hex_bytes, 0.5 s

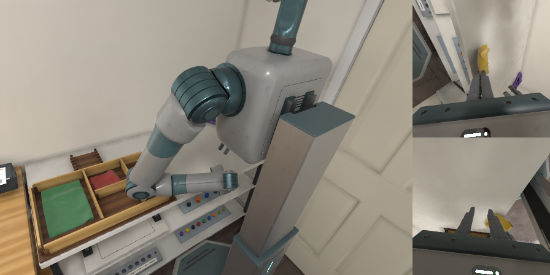R 194 781 1044, -44 83 -33, 59 -1 -81, 38. L 131 811 834, -15 69 71, -43 -69 58, 3. Base. Camera 855, 7 56 83, 99 -12 0

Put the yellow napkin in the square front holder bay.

80C7FB7F47F27E7805AFE7F98357D884780B7E6FA7800800800
